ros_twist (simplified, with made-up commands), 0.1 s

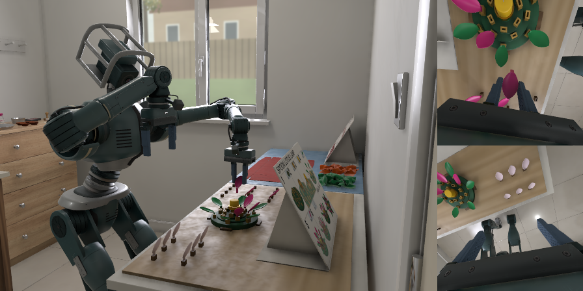R 377 -177 295, 0 0 -100, 0 -100 0, 110. L 452 205 117, 0 -2 -100, -100 -2 0, 31. Base. Camera 1065 -1068 496, -48 86 -17, 88 48 0

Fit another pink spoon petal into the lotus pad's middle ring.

right_twist: {linear: {x: 0.000, y: 0.000, z: 0.000}, angular: {x: 0.00, y: 0.00, z: 0.00}}
right_gripper: {position: 0.110}
left_twist: {linear: {x: 0.010, y: -0.197, z: 0.005}, angular: {x: 0.04, y: -0.02, z: 1.74}}
left_gripper: {position: 0.026}
cmd_vel: {linear: {x: 0.000, y: 0.000}, angular: {z: 0.00}}
